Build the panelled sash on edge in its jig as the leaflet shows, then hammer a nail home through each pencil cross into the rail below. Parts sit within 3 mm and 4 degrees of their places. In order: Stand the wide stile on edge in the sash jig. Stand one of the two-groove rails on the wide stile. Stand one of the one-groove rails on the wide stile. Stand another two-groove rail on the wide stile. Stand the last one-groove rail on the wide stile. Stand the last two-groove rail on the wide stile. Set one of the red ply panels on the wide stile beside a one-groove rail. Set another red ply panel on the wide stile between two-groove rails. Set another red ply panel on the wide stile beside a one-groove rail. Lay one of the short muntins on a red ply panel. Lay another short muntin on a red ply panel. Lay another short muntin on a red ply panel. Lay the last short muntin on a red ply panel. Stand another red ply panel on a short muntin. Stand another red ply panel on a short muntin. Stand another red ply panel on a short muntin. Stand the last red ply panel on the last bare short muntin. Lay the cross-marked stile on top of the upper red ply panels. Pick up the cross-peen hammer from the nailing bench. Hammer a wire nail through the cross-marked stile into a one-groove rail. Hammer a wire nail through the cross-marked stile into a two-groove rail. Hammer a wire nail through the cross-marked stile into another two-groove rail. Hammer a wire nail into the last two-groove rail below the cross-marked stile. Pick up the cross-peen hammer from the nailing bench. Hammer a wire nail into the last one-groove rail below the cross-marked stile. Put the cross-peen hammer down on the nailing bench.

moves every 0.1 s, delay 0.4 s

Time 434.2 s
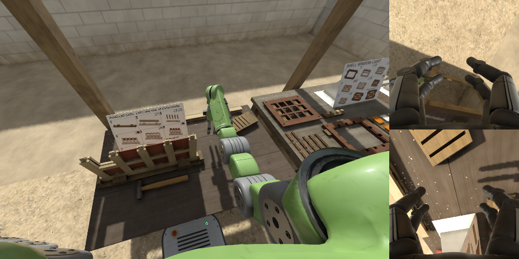C552 R526671389500600501504501400099t519442647i518558647m482558647r482442647e538614312 L296660244484599501445490583042t518529646i518470647m482471647r482529647e382612237 E486553

R490439515514507504500 L523467548502514508500
R489439513515508505500 L525468548503513507500
R489439511515508506500 L527470548503512507500
R488439508516508507500 L529471547503512507500
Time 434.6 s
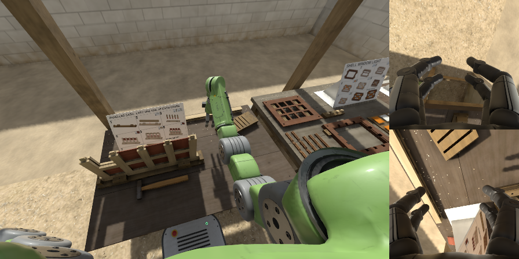C552 R522652395497599516495516401099t519442647i518558647m482558647r482442647e537611312 L301649259474596506461483590042t518529646i518470647m482471647r482529647e388618242 E486553

R488438506517508509500 L531472547503512507500
R488440502518509510500 L532473547504512506500
R488442497519509512500 L533474547504511505500
R489450493518508512500 L533474546504510505500
